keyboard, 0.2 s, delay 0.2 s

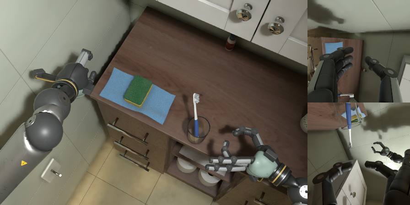R 207 958 286, -75 7 66, -65 -21 -73, 26, tips 0 -23 129, 23 102 129, 0 21 131, -23 103 129. L -181 871 462, 15 63 76, 30 -76 57, 28, tips 0 24 145, 23 -22 147, 0 -22 146, -23 -22 146. Camera 1142, 0 93 37, 100 0 0

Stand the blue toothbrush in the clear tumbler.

esc
